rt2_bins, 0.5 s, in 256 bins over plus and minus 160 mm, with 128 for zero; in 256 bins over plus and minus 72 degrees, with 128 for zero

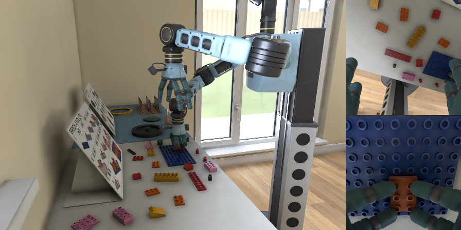R 437 17 11, 0 -2 -100, 33 -94 2, 14, tips 19 -15 108, 19 15 109, -19 15 109, -19 -15 109. L 422 342 319, 0 0 -100, 62 -78 0, 112, tips 19 66 131, 19 -66 131, -19 -66 131, -19 66 131. Base. Camera 336 1191 511, 10 -96 -27, -99 -10 -1

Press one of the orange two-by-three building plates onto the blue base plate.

0 125 126 127 128 128 128 255 128 128 128 128 128 128 128 128 128 128 128 128 128 128 128 128 128 128 0 128 128 128 128 128 128 128 128 128 128 128 128 128 128 128
